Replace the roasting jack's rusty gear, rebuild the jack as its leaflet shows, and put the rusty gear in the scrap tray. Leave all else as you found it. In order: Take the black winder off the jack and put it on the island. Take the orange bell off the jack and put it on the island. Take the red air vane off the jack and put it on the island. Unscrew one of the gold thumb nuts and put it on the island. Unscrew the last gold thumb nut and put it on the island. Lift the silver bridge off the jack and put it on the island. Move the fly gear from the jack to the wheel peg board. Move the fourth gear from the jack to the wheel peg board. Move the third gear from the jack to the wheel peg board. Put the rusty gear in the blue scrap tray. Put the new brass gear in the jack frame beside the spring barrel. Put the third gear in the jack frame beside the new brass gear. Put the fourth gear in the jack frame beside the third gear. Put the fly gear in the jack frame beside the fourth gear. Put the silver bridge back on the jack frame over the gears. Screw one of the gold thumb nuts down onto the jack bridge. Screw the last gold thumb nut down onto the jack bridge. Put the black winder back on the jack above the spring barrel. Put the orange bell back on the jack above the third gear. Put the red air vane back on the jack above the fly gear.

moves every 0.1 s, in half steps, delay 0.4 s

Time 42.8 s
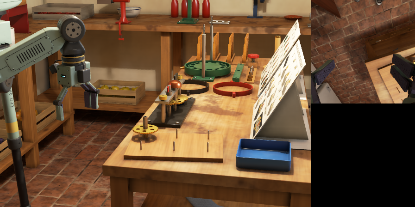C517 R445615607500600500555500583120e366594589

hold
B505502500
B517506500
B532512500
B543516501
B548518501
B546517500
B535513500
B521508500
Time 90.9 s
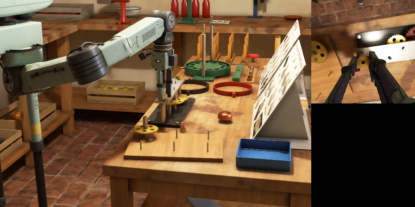C517 R507622681500600500537500593027e454580611

R500476500
R498456498500504500500
R491460491500514500500
R481476481500522500500
R472494472500530500500
R466506468500536500500
R464518468500536500500
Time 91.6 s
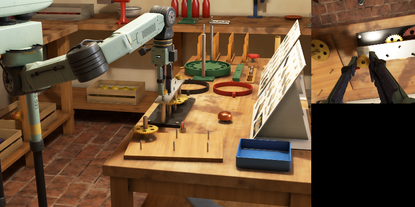C517 R507617681500600500538500593027e454578611

R468526470500536500500
R472534474500538502500
R474540478500538502500
R481544483500536500500e473504480
R483548485500538500500e475502484
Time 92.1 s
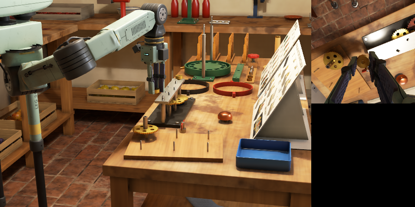C517 R500616674501600500562500578027e445576605

R487550487500538500500
R489552491500538500500
R493552492500538500500
R496550496500536500500
R498548498500530500500
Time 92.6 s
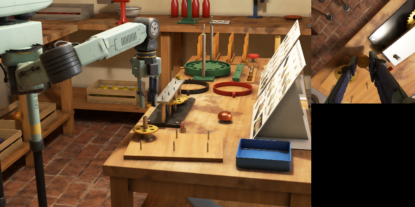C517 R494627668500600500585500552027e437577598

R498542500500520500500
R500532500502510500500
R500524500
R500514500
hold
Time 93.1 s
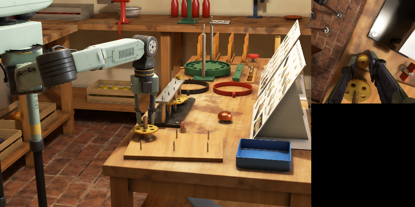C517 R492641666500600500598500521027e435580596

hold
R500500500500500500515
hold
hold
hold
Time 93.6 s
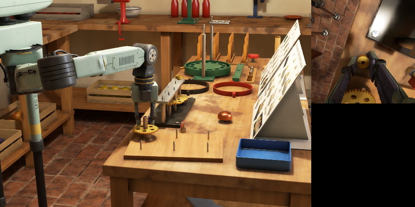C517 R492646666500600500599500517027e435582596

hold
hold
R500496500
R500470500500502500500
R496442506500506500500
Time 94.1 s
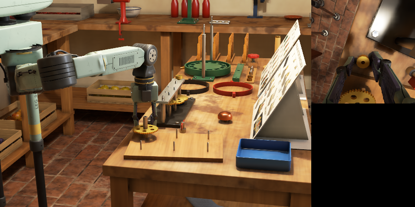C517 R492646666500600500599500517042e435582596

R484430527500518500500
R473430552498532500500
R467440572498536500500e532472530
R467452582500536500500e546490533
R472460590502538502500e559498542
R478462592500536502500e562488554
